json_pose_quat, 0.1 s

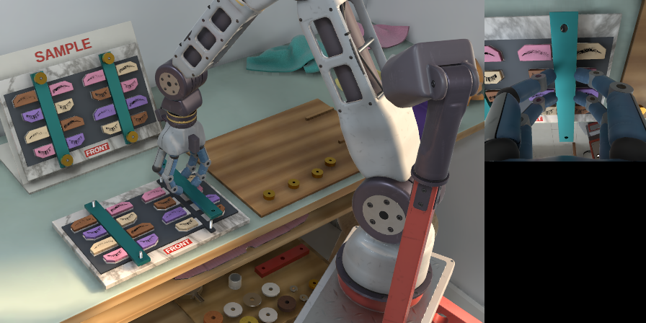R 747 -45 66, 0 0 -100, -43 -91 1, 21, tips 18 -18 145, 18 19 145, -18 19 146, -18 -19 146. Base. Camera 94 1056 1051, 34 -73 -59, -89 -46 5
{"arm": {"position": [0.747, -0.045, 0.066], "rotation": [0.003, 0.976, -0.218, -0.002], "gripper": 0.021, "thumb": [0.018, -0.018, 0.145], "index": [0.018, 0.019, 0.145], "middle": [-0.018, 0.019, 0.146], "ring": [-0.018, -0.019, 0.146]}, "base": [0.000, 0.000, 0.000]}

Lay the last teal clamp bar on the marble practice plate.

{"arm": {"position": [0.747, -0.043, 0.065], "rotation": [0.000, 0.976, -0.218, -0.001], "gripper": 0.006, "thumb": [0.018, 0.008, 0.132], "index": [0.018, -0.019, 0.124], "middle": [-0.018, -0.020, 0.124], "ring": [-0.018, 0.019, 0.124]}}
